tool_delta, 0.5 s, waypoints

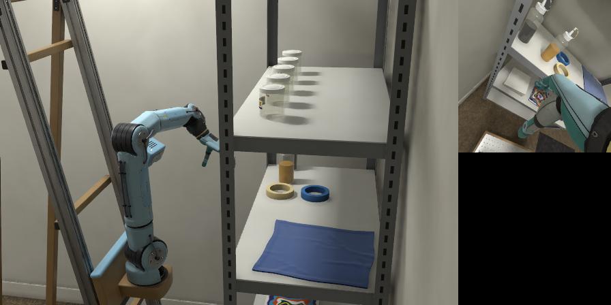R -59 813 2072, 0 100 0, 98 0 -20, 96, tips 15 -12 123, 21 106 124, 4 106 125, -13 107 122, -28 104 102. Camera 1815, -1 34 94, 100 2 0

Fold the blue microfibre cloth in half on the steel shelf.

R459533501500500507488t500511501i500489501m500489500r500489500l500493504
